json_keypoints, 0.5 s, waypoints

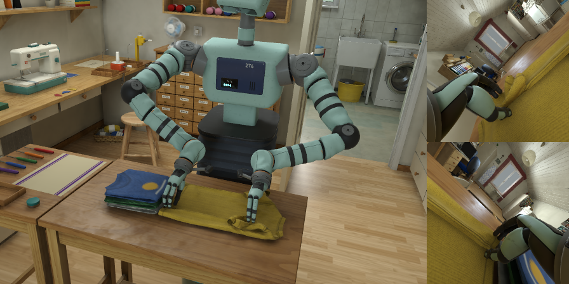R 515 -110 28, 35 -6 -93, 92 -17 36, 32, tips 12 16 105, 18 61 106, 3 61 105. L 511 148 31, 43 2 -90, -90 -4 -43, 34, tips 13 -15 105, 17 -62 105, 3 -61 105. Base. Camera 1459 247 689, -89 -22 -40, -26 96 5
{"right": {"points": [472.8, -103.0, 140.5, 491.3, -106.0, 19.1, 539.2, -114.8, 37.9], "thumb": [12.5, 16.4, 104.7], "index": [17.6, 61.3, 106.0], "middle": [3.4, 61.0, 105.2]}, "left": {"points": [459.5, 146.0, 139.7, 486.3, 147.0, 19.7, 534.8, 148.9, 42.6], "thumb": [12.7, -15.4, 104.6], "index": [17.5, -62.3, 105.5], "middle": [3.2, -61.2, 105.2]}, "base": [0.0, 0.0, 0.000]}

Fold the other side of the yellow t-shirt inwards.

{"right": {"points": [473.3, -103.2, 146.7, 487.5, -105.3, 24.3, 539.6, -114.9, 43.5], "thumb": [12.5, 14.7, 104.6], "index": [17.6, 62.9, 106.2], "middle": [3.6, 63.3, 105.0]}, "left": {"points": [460.8, 146.6, 146.1, 483.3, 147.8, 24.7, 536.2, 149.9, 48.5], "thumb": [12.5, -14.1, 104.0], "index": [17.6, -65.4, 104.7], "middle": [3.2, -64.5, 104.9]}}
